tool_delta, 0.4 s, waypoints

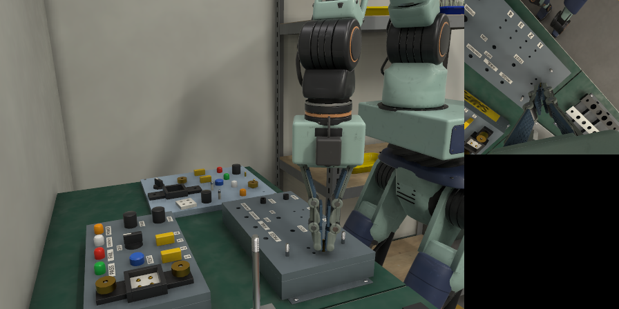R 130 287 531, 0 100 0, 98 0 -19, 4. Base. Camera 348, -1 28 96, 100 3 0

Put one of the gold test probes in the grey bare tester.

R501500507500500500497 B500500500
